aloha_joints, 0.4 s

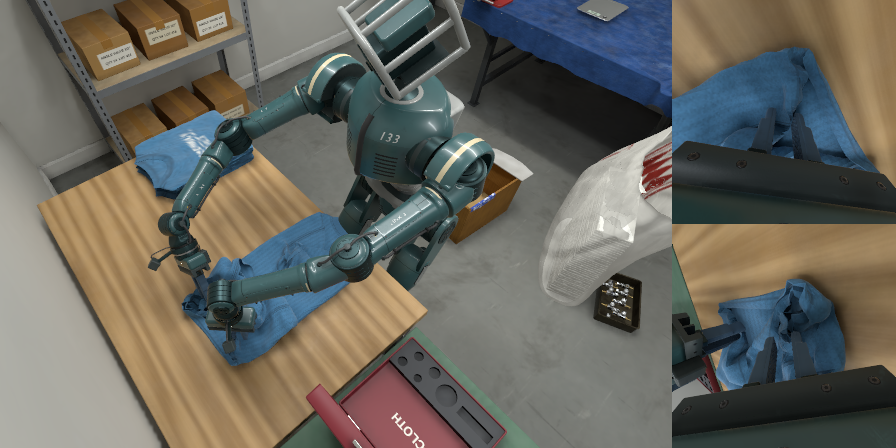R joints 66 26 -76 55 -76 59 12, 610 -99 845, 12 60 -79, 12 -80 -59, 20. L joints 77 -3 -96 29 -92 76 -101, 602 46 821, 0 0 -100, 72 -70 0, 21. Torso joints 400. Base. Camera 696 541 1871, -39 -46 -80, -76 65 0
[1.339, -0.057, -1.671, 0.514, -1.606, 1.328, -1.756, 0.20, 1.157, 0.451, -1.320, 0.964, -1.335, 1.032, 0.211, 0.18, 0.400, 0.000, 0.000, 0.000]

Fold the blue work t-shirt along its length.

[1.339, -0.056, -1.672, 0.520, -1.607, 1.328, -1.751, 0.14, 1.154, 0.448, -1.318, 0.953, -1.332, 1.033, 0.200, 0.14, 0.400, 0.000, 0.000, 0.000]
